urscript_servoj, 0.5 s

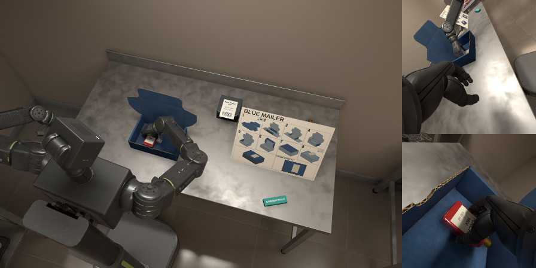R joints 56 17 -84 72 89 -50 -51, 479 48 18, -1 0 -100, -7 100 0, 51, tips 13 4 105, 18 67 105, 3 67 105, -11 66 102, -23 65 91. L joints 50 108 -81 128 119 -35 -64, 300 347 161, 0 0 -100, -50 86 0, 29, tips 13 -18 105, 17 -60 106, 3 -60 105, -11 -61 102, -23 -63 92. Torso joints 781. Base. Camera -162 -494 1444, 46 19 -87, 37 -93 0
servoj([0.9834, 0.2884, -1.4591, 1.2510, 1.5535, -0.8671, -0.8833]) # right
rq_move(95) # right
set_thumb([0.013, 0.004, 0.105]) # right
set_index([0.018, 0.067, 0.105]) # right
set_middle([0.003, 0.067, 0.105]) # right
set_ring([-0.011, 0.066, 0.102]) # right
set_little([-0.023, 0.065, 0.091]) # right
servoj([0.8708, 1.8881, -1.4098, 2.2406, 2.0831, -0.6067, -1.1091]) # left
rq_move(162) # left
set_thumb([0.013, -0.018, 0.105]) # left
set_index([0.017, -0.060, 0.106]) # left
set_middle([0.003, -0.060, 0.105]) # left
set_ring([-0.011, -0.061, 0.102]) # left
set_little([-0.023, -0.063, 0.092]) # left
set_torso([0.781])
set_base([0.000, 0.000, 0.0000])

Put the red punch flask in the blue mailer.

servoj([0.9811, 0.2890, -1.4598, 1.2516, 1.5500, -0.8646, -0.8828]) # right
rq_move(68) # right
set_thumb([0.013, -0.001, 0.104]) # right
set_index([0.018, 0.072, 0.105]) # right
set_middle([0.003, 0.071, 0.105]) # right
set_ring([-0.011, 0.070, 0.102]) # right
set_little([-0.023, 0.069, 0.091]) # right
set_middle([0.003, -0.061, 0.105]) # left
set_little([-0.023, -0.062, 0.092]) # left
set_base([0.000, 0.000, 0.0002])
